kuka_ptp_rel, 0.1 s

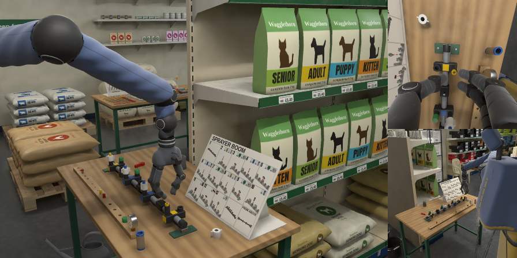R joints 70 116 -100 98 -62 5 -64, 204 -929 997, -2 1 -100, -73 69 2, 23, tips 0 -23 177, 15 22 178, -15 22 178. Torso joints 890. Base. Camera -946 -1318 1584, 93 23 -28, 24 -97 -1

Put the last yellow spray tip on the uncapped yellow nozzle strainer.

PTP_REL {A1 -0.19, A2 -0.02, A3 0.60, A4 2.00, A5 -0.29, A6 -0.74, A7 1.88}
